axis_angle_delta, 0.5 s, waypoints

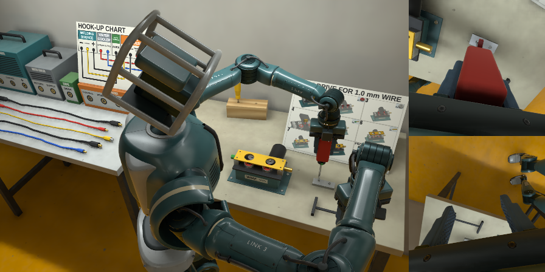R 443 -241 302, 0 0 -100, -100 1 0, 69. L 553 139 179, 0 0 -100, 91 -42 1, 42. Base. Camera 42 -719 1045, 9 77 -63, 98 -18 -8

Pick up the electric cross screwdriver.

right position: 0.0 0.0 0.0; rotation: 0.12 -0.20 -0.97 0.1
left position: 0.1 0.1 -0.5; rotation: 0.77 -0.63 -0.10 0.1; gripper: 2.5
base: 0.0 0.0 0.0
